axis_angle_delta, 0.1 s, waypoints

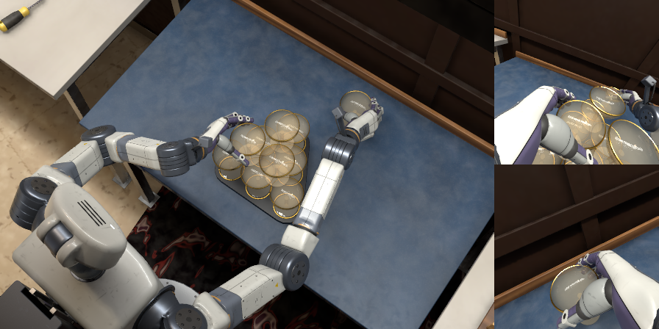R 844 -118 857, 46 65 -60, 82 -58 0, 87, tips 15 -4 125, 22 100 125, 4 96 125, -13 92 122, -28 93 108. L 537 7 973, 47 -63 -62, -80 -60 1, 96, tips 15 13 123, 21 -106 124, 4 -106 126, -13 -107 122, -28 -104 102. Base. Camera 39 -521 2560, 26 28 -92, 65 -76 -5

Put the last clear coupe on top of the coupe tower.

right position: -0.2 0.0 0.9; rotation: -0.03 -0.99 0.16 0.1; gripper: 7.2; thumb: 0.0 1.0 0.2; index: 0.0 -1.0 0.2; middle: 0.0 -0.2 0.0; ring: 0.0 0.0 0.0; little: 0.0 0.1 0.0
left position: -0.1 0.3 0.4; thumb: 0.0 0.0 0.0; index: 0.0 -0.1 0.0; middle: 0.0 0.0 0.0; ring: 0.0 0.0 0.0; little: 0.1 0.1 0.0
base: -0.1 0.0 0.0
